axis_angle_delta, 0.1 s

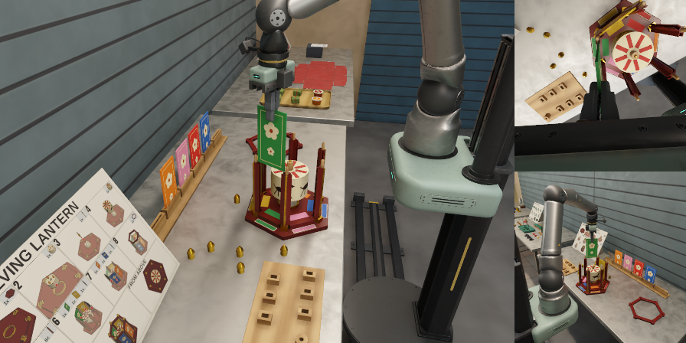R 465 258 1153, 0 0 -100, -46 -89 0, 2. Base. Camera 318 1108 1514, 18 -84 -52, -98 -21 0

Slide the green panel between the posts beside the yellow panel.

position: -0.1 0.0 -0.8; gripper: 0.0
base: 0.0 0.0 0.0
